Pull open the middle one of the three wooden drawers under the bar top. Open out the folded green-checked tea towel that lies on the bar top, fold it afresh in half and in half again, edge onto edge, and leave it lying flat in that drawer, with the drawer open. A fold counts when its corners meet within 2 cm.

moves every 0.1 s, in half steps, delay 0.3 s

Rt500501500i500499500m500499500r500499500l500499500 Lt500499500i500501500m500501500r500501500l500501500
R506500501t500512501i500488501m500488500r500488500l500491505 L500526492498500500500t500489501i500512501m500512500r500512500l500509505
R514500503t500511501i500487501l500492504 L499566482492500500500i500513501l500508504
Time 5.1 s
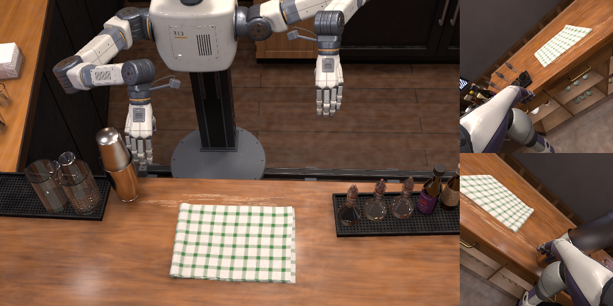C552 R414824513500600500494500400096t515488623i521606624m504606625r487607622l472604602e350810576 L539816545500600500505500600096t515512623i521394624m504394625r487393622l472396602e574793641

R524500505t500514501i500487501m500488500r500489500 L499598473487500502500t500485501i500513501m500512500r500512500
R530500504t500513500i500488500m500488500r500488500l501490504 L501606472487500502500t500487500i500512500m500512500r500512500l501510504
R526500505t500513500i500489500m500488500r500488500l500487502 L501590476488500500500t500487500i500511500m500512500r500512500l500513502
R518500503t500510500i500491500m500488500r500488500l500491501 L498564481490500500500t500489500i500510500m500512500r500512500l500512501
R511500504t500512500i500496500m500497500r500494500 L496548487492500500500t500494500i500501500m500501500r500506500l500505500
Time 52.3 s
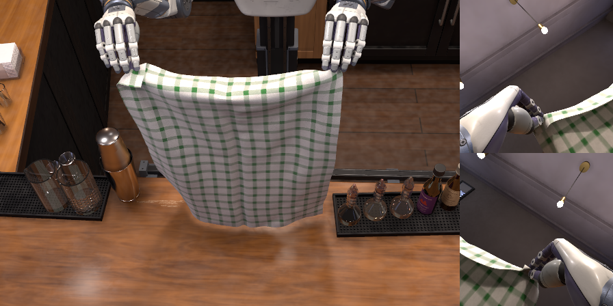C552 R434690452513552415507414449000t516539625i523550626m504553626r487547622l472549609e438732570 L527690447478552417513586550000t515459624i520451625m504449626r487454621l473451609e569730562

Re500496502 L502500498
hold
hold
hold
hold
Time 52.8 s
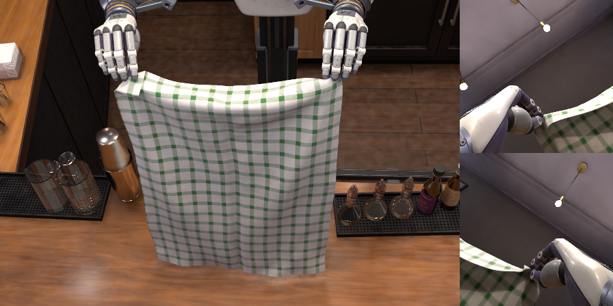C552 R434689449511550414506413451000t516539625i523550626m504553626r487547622l472549609e438726572 L527689444480550416511587548000t515459624i520451625m504449626r487454621l473451609e563728563

R500500502
L499498504
L500498502
hold
hold
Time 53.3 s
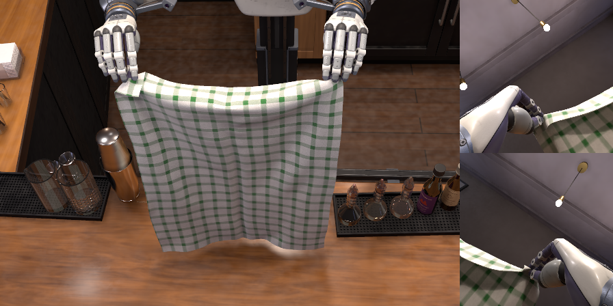C552 R434690449511550414506413450000t516539625i523550626m504553626r487547622l472549609e438726572 L527690443480550416511587548000t515459624i520451625m504449626r487454621l473451609e563728563

hold
hold
hold
hold
hold
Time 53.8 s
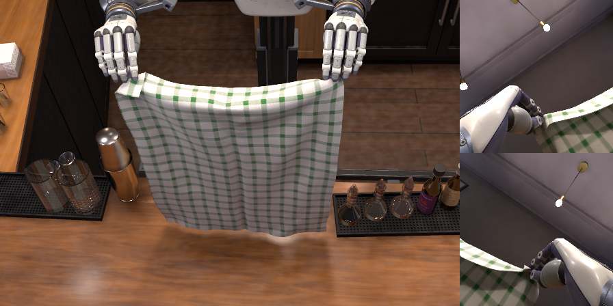C552 R434690449511550414506413450000t516539625i523550626m504553626r487547622l472549609e438726572 L527689443480550416511587549000t515459624i520451625m504449626r487454621l473451609e563728563

hold
hold
hold
hold
hold
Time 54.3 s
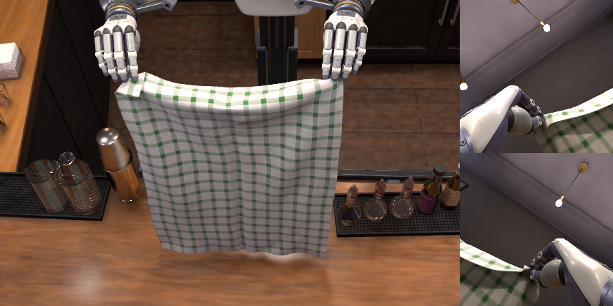C552 R434690449511550414506413450000t516539625i523550626m504553626r487547622l472549609e438726572 L527689444480550416511587548000t515459624i520451625m504449626r487454621l473451609e563728563

hold
hold
hold
hold
hold
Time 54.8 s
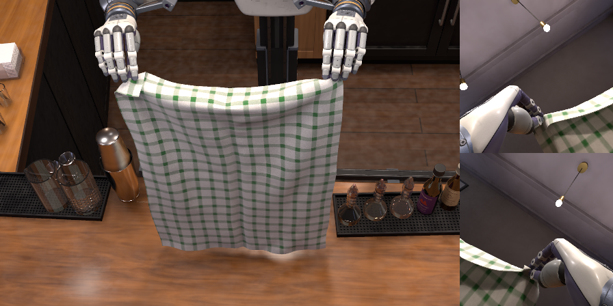C552 R434690449511550414506413450000t516539625i523550626m504553626r487547622l472549609e438726572 L527689444480550416511587548000t515459624i520451625m504449626r487454621l473451609e563728563

hold
hold
hold
hold
hold
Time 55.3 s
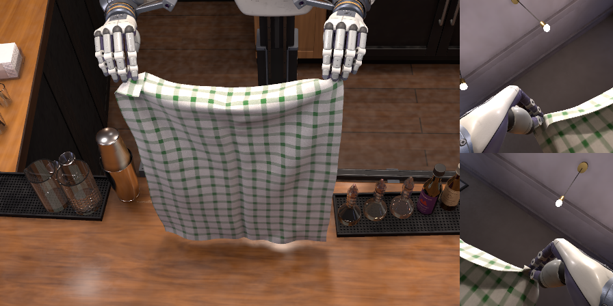C552 R434690449511550414506413450000t516539625i523550626m504553626r487547622l472549609e438726572 L527689444480550416511587548000t515459624i520451625m504449626r487454621l473451609e563728563

hold
hold
hold
hold
hold
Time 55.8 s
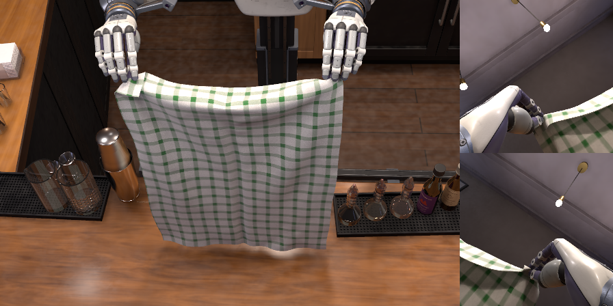C552 R434690449511550414506413450000t516539625i523550626m504553626r487547622l472549609e438726572 L527689444480550416511587548000t515459624i520451625m504449626r487454621l473451609e563728563

hold
hold
hold
hold
hold
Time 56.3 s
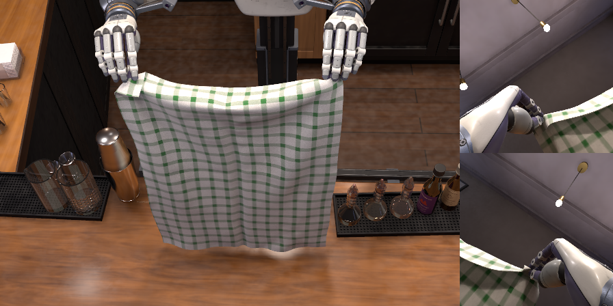C552 R434690449511550414506413450000t516539625i523550626m504553626r487547622l472549609e438726572 L527689444480550416511587548000t515459624i520451625m504449626r487454621l473451609e563728563

hold
hold
hold
hold
hold
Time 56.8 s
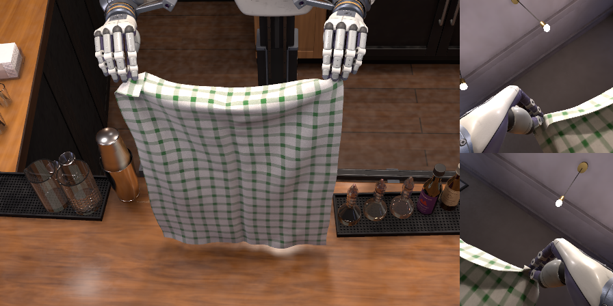C552 R434690449511550414506413450000t516539625i523550626m504553626r487547622l472549609e438726572 L527689444480550416511587548000t515459624i520451625m504449626r487454621l473451609e563728563

hold
hold
hold
hold
hold
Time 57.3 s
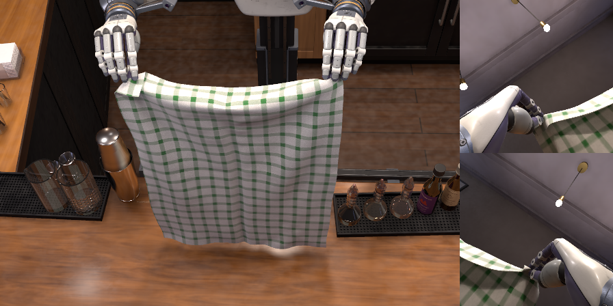C552 R434690449511550414506413450000t516539625i523550626m504553626r487547622l472549609e438726572 L527689444480550416511587548000t515459624i520451625m504449626r487454621l473451609e563728563

hold
hold
R496516497 L500518500
R496536497502502500500 L500538500502500498500
R498556498 L502556498
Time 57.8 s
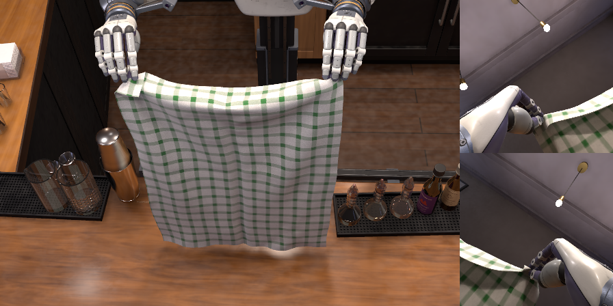C552 R434690449511550414506413450000t516539625i523550626m504553626r487547622l472549609e438726572 L527689444480550416511587548000t515459624i520451625m504449626r487454621l473451609e563728563

R502562498504500501500 L502564498504500501500
R501574504504496501500 L501574504504502501500e559548491
R499578514504496501500 L501578515504504499500
R499580524506494501500 L501578525507506497500
R499578528506494499500 L501578529507508497500
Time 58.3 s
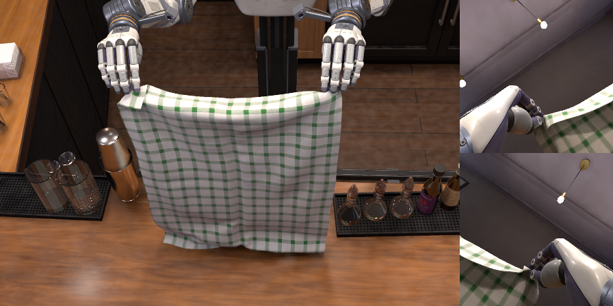C552 R434701449510552415506415448000t516539625i523551626m504553626r487547622l472549609e438750565 L527702444480552417511586550000t515459624i520451625m504449626r487454621l473451609e576739560

R498580530508492500500e471588511 L502580531506508499500
R500582533508490502500e458582516 L504582533509510498500
R501584539510486502500e455578524 L503584539511514496500
R501588549512480502500e463576525 L503588549513518496500
R499586559513476505500 L505586558513522494500
